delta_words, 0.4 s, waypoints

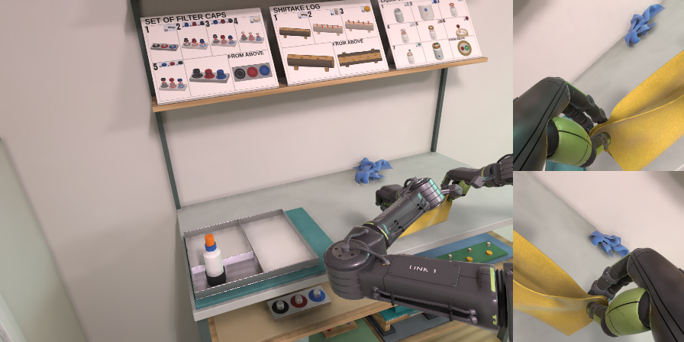R 563 550 909, -12 95 30, -34 -32 88, 0, tips 16 43 123, 22 56 126, 6 53 124, -10 43 56, -22 42 51. L 358 551 844, -4 95 32, 12 32 -94, 0, tips 16 -41 123, 22 -57 125, 2 -52 124, -10 -43 56, -22 -42 51. Base. Camera 699, -4 41 91, 100 9 0

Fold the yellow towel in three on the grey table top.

R right 12 down 25 near 34 tipaway 2 tipleft 1t503527486i498482492m500487493r500500500l501499500 L right 10 down 23 near 35 tipaway 2t504470484i498518492m503512493r500501500l501500500 B500500500
